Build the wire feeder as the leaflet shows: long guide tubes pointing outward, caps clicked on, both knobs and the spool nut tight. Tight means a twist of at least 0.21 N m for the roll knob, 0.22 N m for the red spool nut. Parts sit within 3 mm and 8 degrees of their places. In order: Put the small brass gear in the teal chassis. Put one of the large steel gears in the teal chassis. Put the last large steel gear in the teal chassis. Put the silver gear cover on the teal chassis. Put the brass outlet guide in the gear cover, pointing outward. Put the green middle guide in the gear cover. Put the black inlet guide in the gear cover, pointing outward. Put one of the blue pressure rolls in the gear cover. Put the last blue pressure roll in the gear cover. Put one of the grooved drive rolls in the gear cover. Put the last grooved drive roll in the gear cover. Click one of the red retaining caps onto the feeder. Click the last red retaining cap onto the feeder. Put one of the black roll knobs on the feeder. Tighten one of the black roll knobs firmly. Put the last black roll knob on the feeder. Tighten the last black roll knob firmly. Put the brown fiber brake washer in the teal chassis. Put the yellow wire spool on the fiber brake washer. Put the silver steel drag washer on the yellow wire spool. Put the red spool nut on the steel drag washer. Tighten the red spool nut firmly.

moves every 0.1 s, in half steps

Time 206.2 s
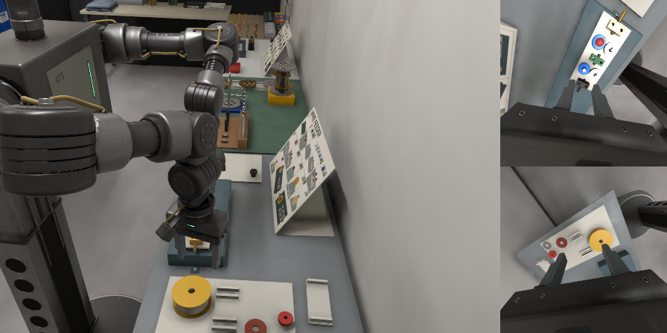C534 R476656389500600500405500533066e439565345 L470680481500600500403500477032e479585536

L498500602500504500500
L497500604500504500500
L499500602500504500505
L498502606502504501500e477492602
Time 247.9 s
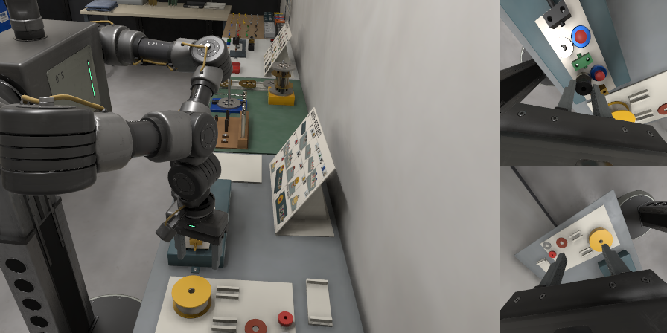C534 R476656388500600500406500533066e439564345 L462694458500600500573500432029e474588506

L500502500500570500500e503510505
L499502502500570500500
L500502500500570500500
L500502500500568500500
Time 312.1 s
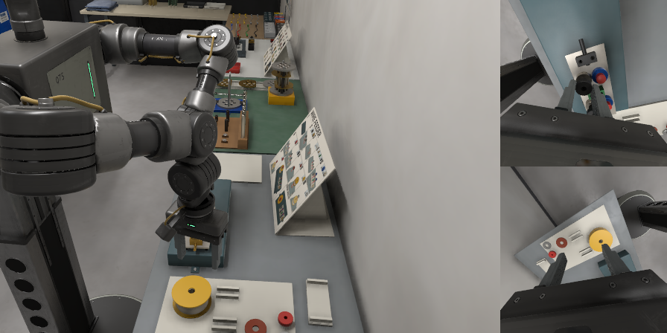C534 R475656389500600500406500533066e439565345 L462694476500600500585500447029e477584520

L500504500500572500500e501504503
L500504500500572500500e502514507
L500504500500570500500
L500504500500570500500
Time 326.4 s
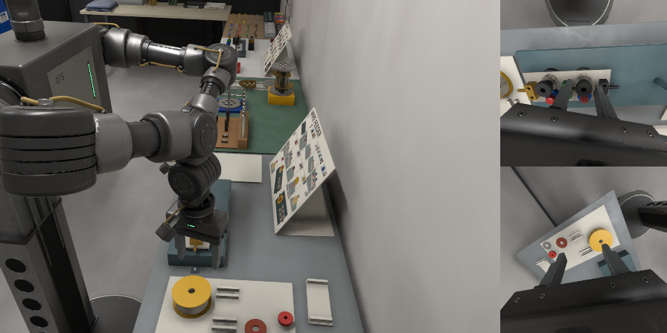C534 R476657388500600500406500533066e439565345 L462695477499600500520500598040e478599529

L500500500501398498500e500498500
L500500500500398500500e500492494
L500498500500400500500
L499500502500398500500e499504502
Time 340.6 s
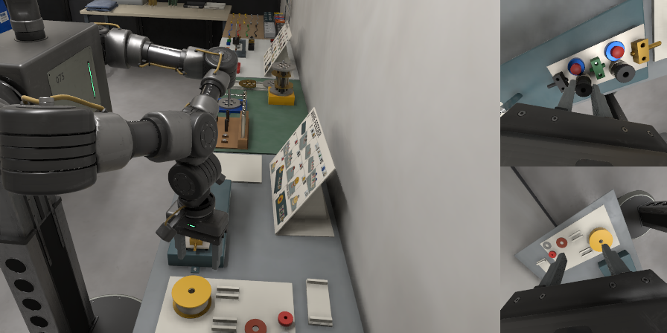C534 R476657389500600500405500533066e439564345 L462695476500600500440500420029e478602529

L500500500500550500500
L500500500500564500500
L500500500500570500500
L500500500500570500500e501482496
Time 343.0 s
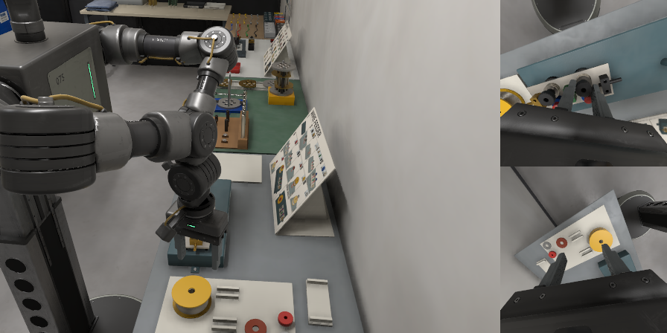C534 R476656388500600500406500533066e439564345 L462695477500600500559500581029e477586521

Re503502497 L500498500500570500500e501506504
L500498500500570500500
L501498498500572500500
L501498498500570500500e500498500
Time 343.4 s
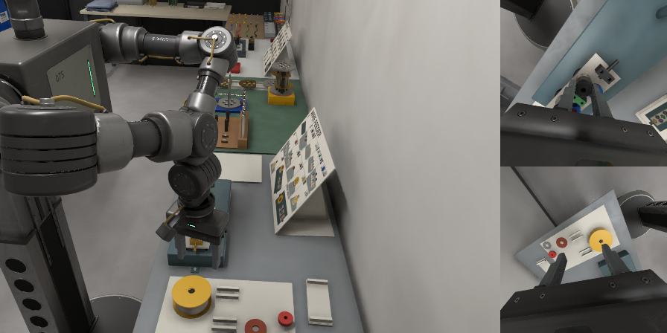C534 R476656389500600500405500533066e440565345 L462695477500600500591500541029e477585520

L501498498500570500500e502506507
L500498500498570499500
L501498498498572499500
L501498498500570500500
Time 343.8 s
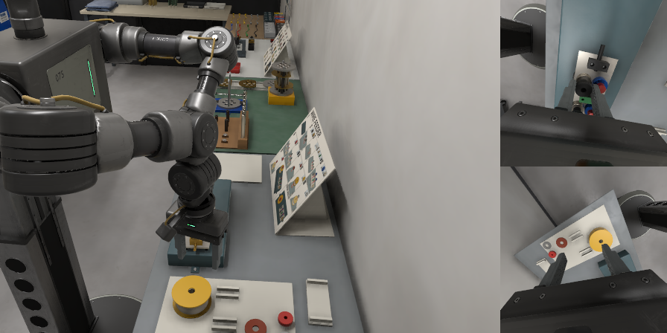C534 R476656389500600500405500533066e440565345 L462695477500600500600500496029e478586520

L501498498500570500500e501504504
L501498498500572500500
L501498498500572500500
L499498497500570500500
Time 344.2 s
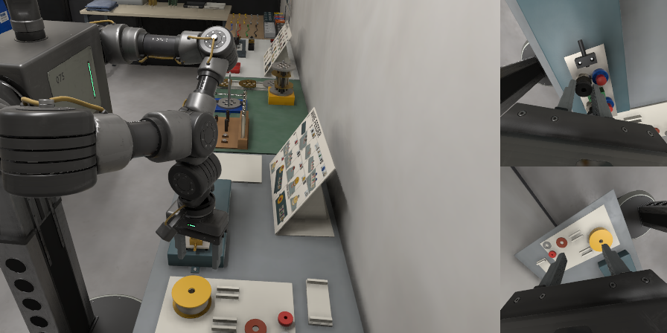C534 R476656389500600500405500533066e439565345 L462695477500600500581500441029e477585520

L499498497500568500500e502508507
L498498499500570500500
L498498499499570502500
L498498499499570502500
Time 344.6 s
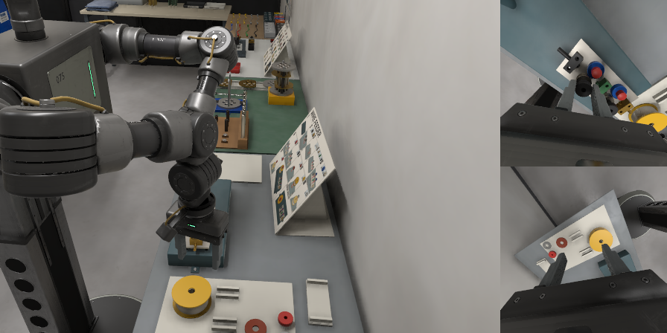C534 R476657389500600500406500533066e439565345 L462695477500600500541500409029e477585520

L498498499500570500500
L498498499500568500500
L498496499500556500500
L498496499500542500500
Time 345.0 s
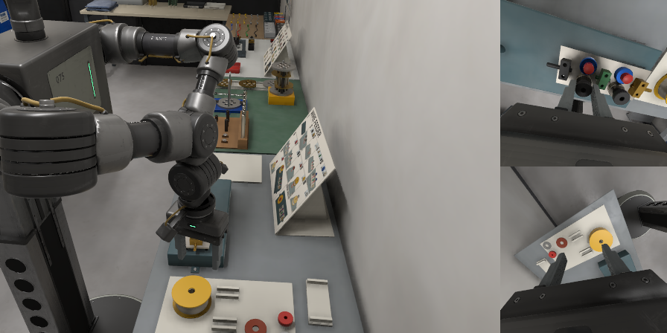C534 R476657388500600500406500533066e439565345 L462696477500600500501500400029e477583518

L498496499500522500500
hold
hold
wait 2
L498496499500500500514
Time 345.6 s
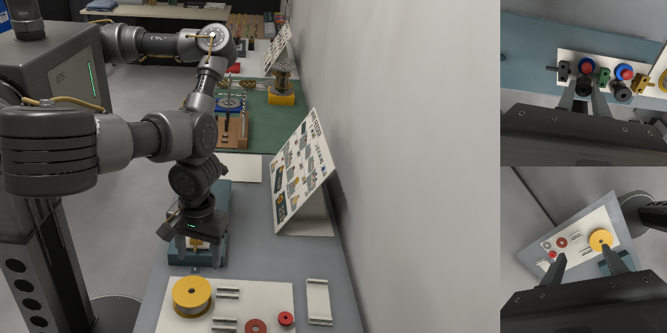C534 R476657389500600500405500533066e439565345 L462696476500600500491500400029e477583518

L498496499500500500511
hold
L499500502
L501500503500496500500
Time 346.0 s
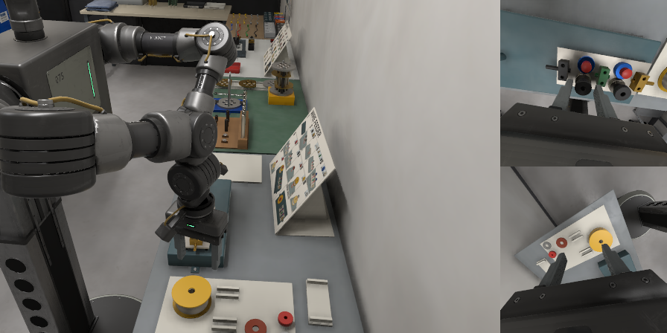C534 R475656388500600500406500533066e439565345 L462695476500600500491500400040e477582518

L499496502500488500500
L497494501500476500500
L500496500500462500500
L500500500500440500500
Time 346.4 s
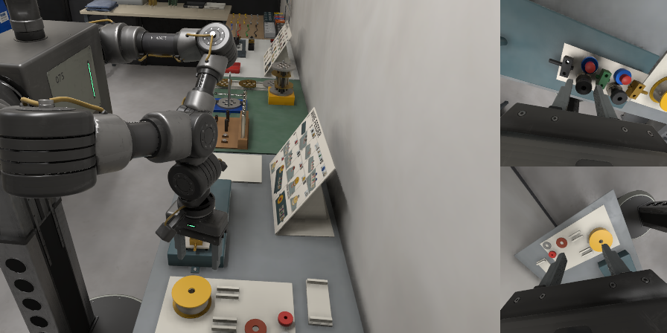C534 R475657388500600500406500533066e439565345 L462694476500600500514500401040e477583519

L500500500500416500500
L500500500500400500500
L500500500500396500500
Re500498500 L499502502500396500500e502516513
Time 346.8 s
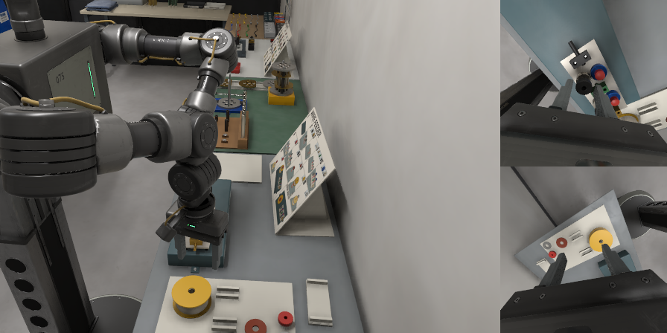C534 R476657388500600500406500533066e439565345 L462694477500600500576500435040e478587522

L499500502500394500500
L500500500500396500500
L500500500500394500500
L500500500501394498500
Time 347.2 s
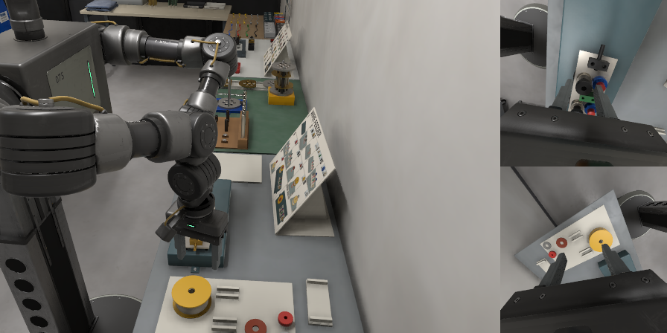C534 R475657388500600500406500533066e439565345 L462694477500600500600500507040e478591525

L500500500500396500500
L500500500500398500500e500514506
L500500500500396500500
L500500500500394500500
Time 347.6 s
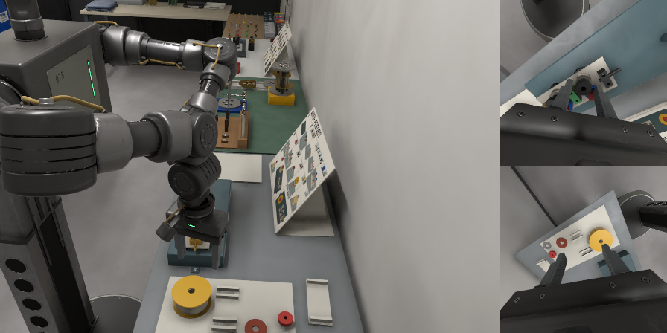C534 R475657388500600500406500533066e439565345 L462694477500600500567500575040e478595527

L498500499500394500500
L497500501502396501500
L500500500502396501500
L500500500500396500500e499514504
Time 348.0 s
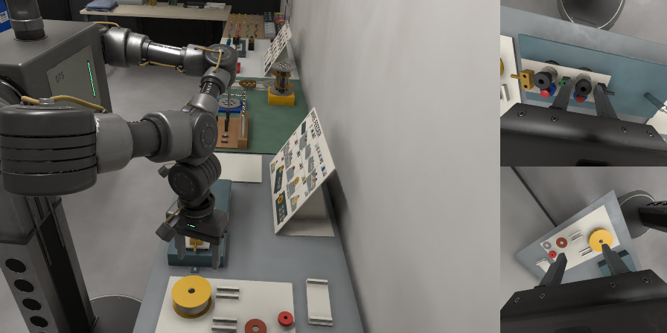C534 R476657388500600500405500533066e439565345 L462694477499600500495500600040e478600529

L500500500501394498500e501494498
L500500500500396500500e500490494
L498500499500398500500
L500500500500396500500e500504500
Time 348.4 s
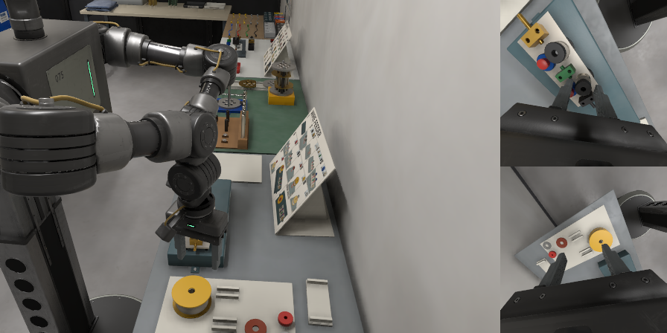C534 R475657388500600500406500533066e440564345 L462695476500600500427500568040e478600529

L500500500500394500500e501492496
L500498500500408500500
L500498500500428500500
L497500501500454500500
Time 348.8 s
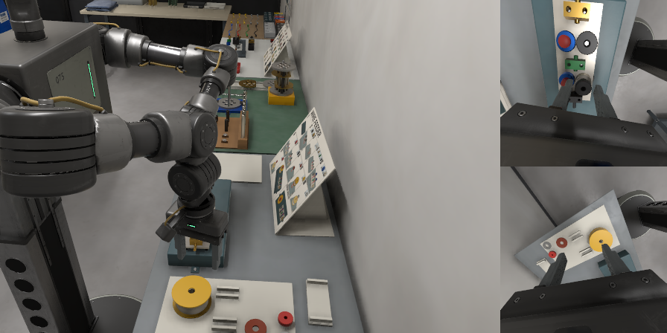C534 R476657388500600500405500533066e439565345 L462694476500600500402500518040e478600529

L499500502500480500500
hold
L500500500
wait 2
L500500500500500500460
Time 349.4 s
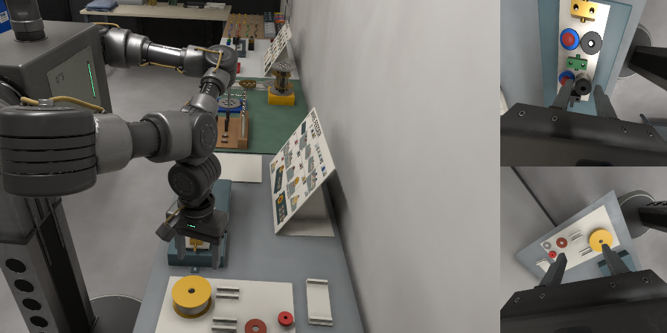C534 R476657388500600500406500533066e439565345 L462694476500600500400500509040e478600529

hold
hold
hold
hold
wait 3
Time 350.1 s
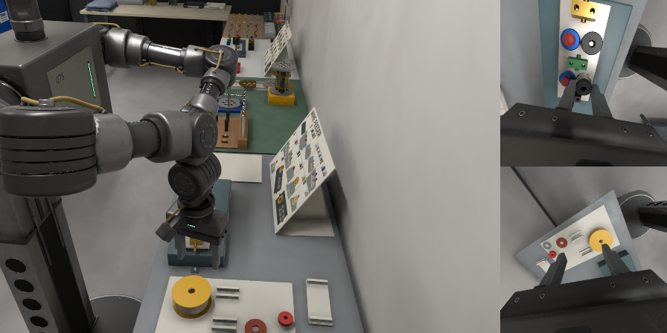C534 R476657388500600500405500533066e439565345 L462694476500600500400500509028e478600529

L497500501499514502500
L497500501499532502500
L497500501502550501500e500486492
L498500499502562501500
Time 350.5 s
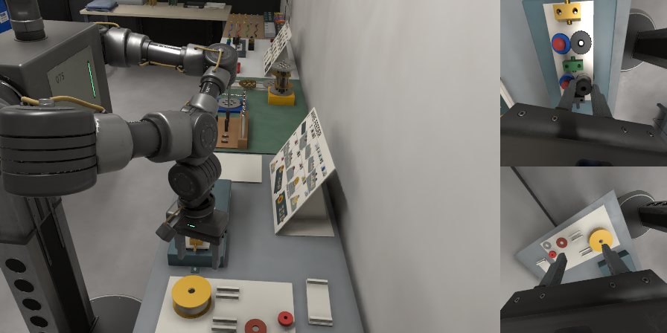C534 R476656388500600500406500533066e439565345 L462694476500600500407500536028e478599529

L498500499500568500500
L498500499499570502500
L498500499500572500500
L497500501500570500500e500482492
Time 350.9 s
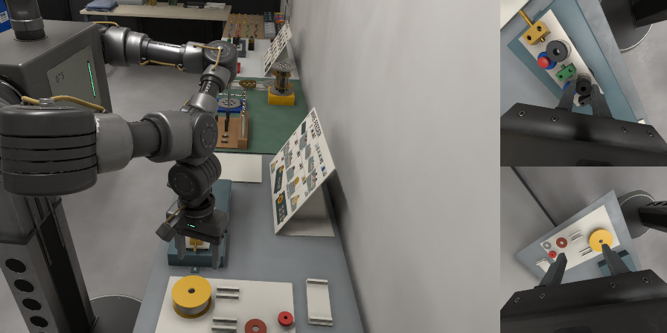C534 R476657389500600500405500533066e439565345 L462695477500600500437500578028e478597528

L497500501500570500500
L497500501500570500500
L497500501500570500500
L497500501500570500500
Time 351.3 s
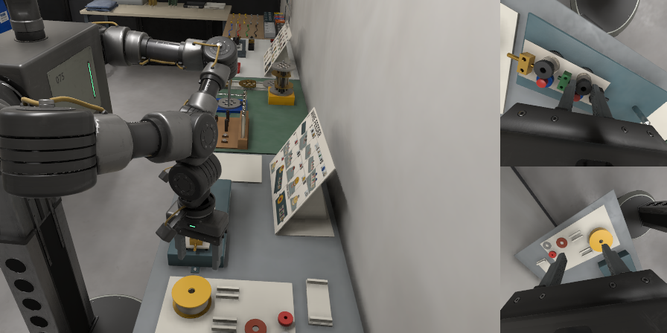C534 R476657388500600500406500533066e439565345 L462695477500600500477500597028e478594526

L497500501500572500500
L497500501500570500500e499484489
L497500501500570500500
L497500501500572500500
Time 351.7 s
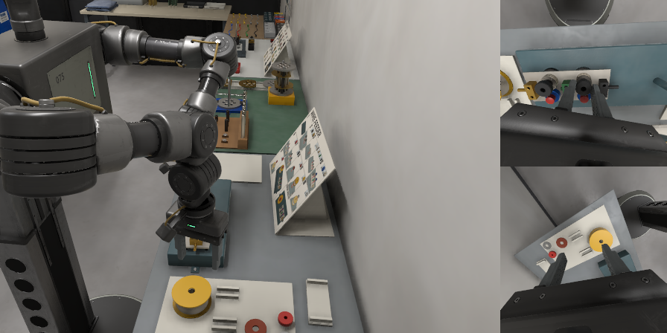C534 R476657388500600500406500533066e439565345 L462695477500600500529500596028e478591524

L497500501500572500500
L497500501500570500500
L497500501500570500500
L497500501500568500500e497486489
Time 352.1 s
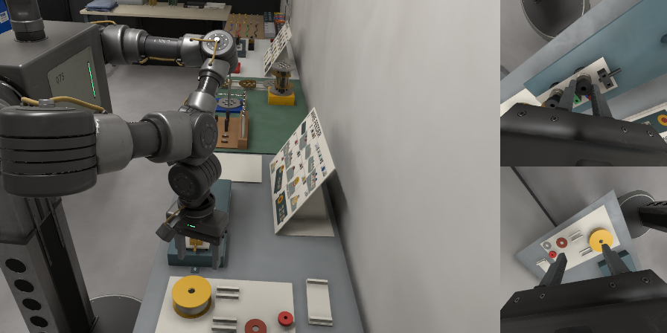C534 R476657388500600500406500533066e439565345 L462695477500600500577500564028e478588523

L497500501500558500500
L497500501500542500500
L497500501500524500500
hold
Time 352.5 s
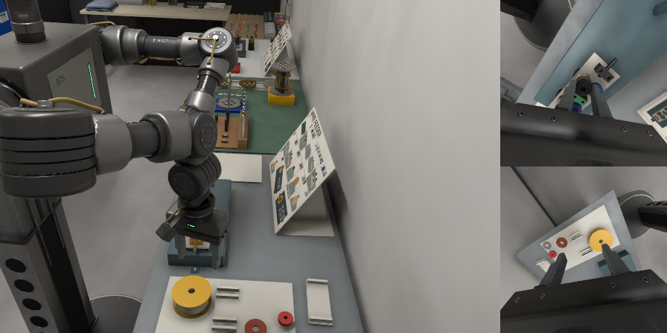C534 R476656388500600500405500533066e439565345 L462695477500600500590500543028e478586522

hold
L498500499500522500500
L498500499500540500500
L498500499500534500500
